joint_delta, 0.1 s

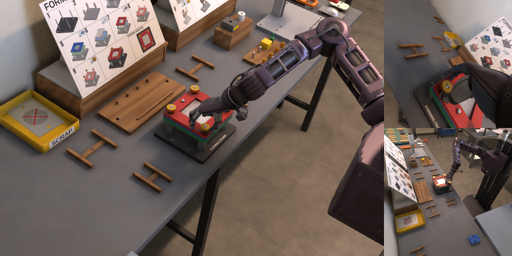R joints 112 31 -121 109 63 -47 72, 529 -35 111, 1 0 -100, 93 36 1, 44, tips 12 23 104, 22 81 105, 6 80 105, -9 35 47, -18 35 43. Torso joints 568. Base. Camera 83 892 1080, 34 -64 -69, -82 -56 11

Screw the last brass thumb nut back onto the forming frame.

R501498501497505500497498t501491500i498488500m499488500r500499508l500498507 B500500500
